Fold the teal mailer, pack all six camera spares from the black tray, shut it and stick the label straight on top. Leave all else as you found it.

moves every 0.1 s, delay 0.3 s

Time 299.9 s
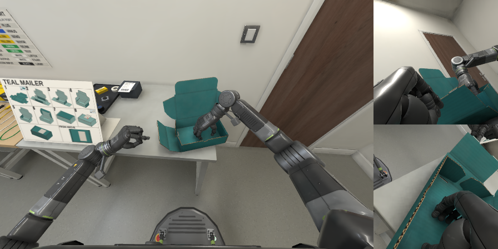C548 R526627347511599504404512476048t515514625i521576625m504578625r487580621l473582609e589592298 L457609330584539538466592482000t521457580i518455623m507457574r490460567l478461560e389611237

Lt499501517i499486504m499499510r500501504l500500501
Ri500510501m499503501 Lt497518538i500460505m498487533r499498526l501503514
Ri501510501m500504501 Lt495546540i502453502m498458547r498471551l499490538
Lt496550525i503460498m498446538r498443548l495457546
Ri501511501 Lt498536506i504479497m500457516r499443526l494435526
Lt499517498i502487497r499461504l496450505
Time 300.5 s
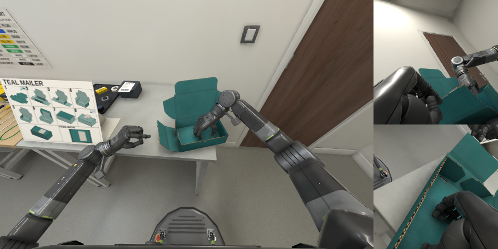C548 R526627347511599504404512476048t515514625i521577625m504579625r487580621l473582609e589592298 L457609330584539538465592482000t520459600i517439628m506455589r490462575l478463564e389611237

R501508499i501512501 Lm500488499r500483498l499477495
Lt500503499r500492499l500491496
hold
Ri500512500m499502501 L501501501500500501500t500495501i500505500m500508500r500506500l500505503
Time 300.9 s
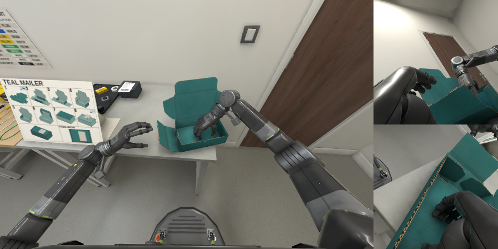C548 R526627347511599504404512476049t515514625i521577625m504580625r487580621l473582609e589592298 L457609330584539538465592482096t515510624i521397625m504401626r488398623l472402606e389611237

L501503501499501503500t500489501i500510500m500512500r500512500l500510505
Ri500513500 L501504501498501506500t500485501i500509500m500512500r500511500l500510505
L500505501498501507500t500487500i501506499m500512500r500511500l500511502
L501506501498501507500t499488500i501507499m500512500r500511500l500511501
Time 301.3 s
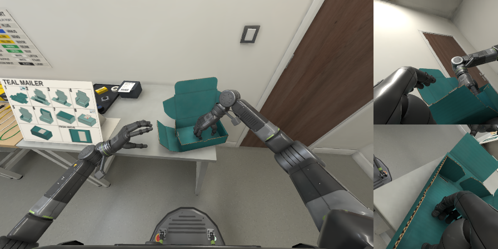C548 R526627347511599504404512476050t515514625i521578625m504580625r487580621l473582609e589592298 L457609330584539538465592482096t515511623i521399626m504396625r488395622l472399604e389611237

Ri501513500 L501506501497502507500t499487500i500510500m500512500r500511500l500512500
Ri501514500m500501501 L502506502497502507500t500488500i500511500m500512500r500511500l500505500
L502506502498501507500t500490500i500512500m500511500r500512500l500505500
L501506502498501507500t500498500i500510500m500505500r500505500l500504500
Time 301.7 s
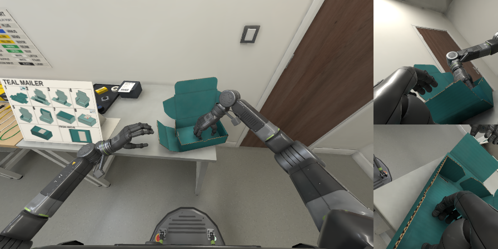C548 R526627347511599504404512476050t515514625i521578625m504580625r487580621l473582609e589592298 L458612330580548535456588480063t515492624i521412626m504415625r488413622l472417609e385606240

L501506501498501506500t500498500i500505500m500503500r500505500
L501505501498501505500t500501500i500501500
L502504501499500504500t500495499i500502499m500502499
L503503502499500503500t500498500i500501500m500501500
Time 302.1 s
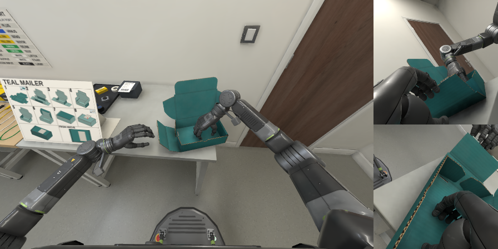C548 R526627347511599504404512476050t515514625i521579625m504580625r487580621l473582609e589592298 L458615331576557531447582478041t515482625i521426626m504426625r488424622l472424609e382603242

Rm500500501 L505503502499500502500t500498500i500502500m500501500
L507503502t501495499i500504500m500502500
L511502503500500501500t500499500i500501500m500499500
Ri500513500 L514502503i500499500m500499500
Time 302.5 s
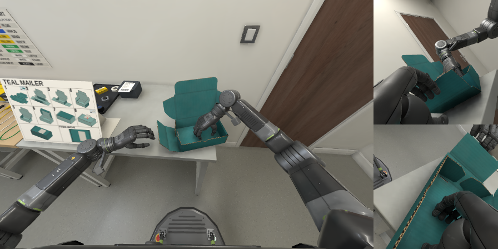C548 R526627347511599504404512476050t515514625i521579625m504580625r487580621l473582609e589592298 L458617331573561530444579477036t515479624i521428625m504428625r488427622l472425609e381602243

L515501504500500501500
L515500504
L514497505500501500500
L514494504500502499500
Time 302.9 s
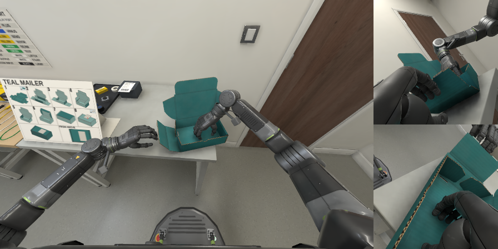C548 R526627347511599504404511476051t515514625i521580625m504580625r487580621l473582609e589592298 L463618332573562530443579477035t515478624i521429625m504428625r488427622l472425609e383603246

Ri499512500m500500501 L514491504500502498500
L514490504500503498500
L514490505501503498500
Ri500511500 L515491505501503498500
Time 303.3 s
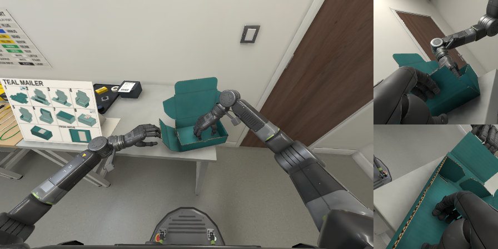C548 R526627347511599504404511476051t515514625i521580625m504580626r487580621l473582609e589592298 L467617333573562529442578477035t515478624i521428625m504428625r488427622l472425609e384604249

L516492505501503498500
Ri500510500 L517493506501503498500
L518493506501502497500
L518494506501502497500i500499500
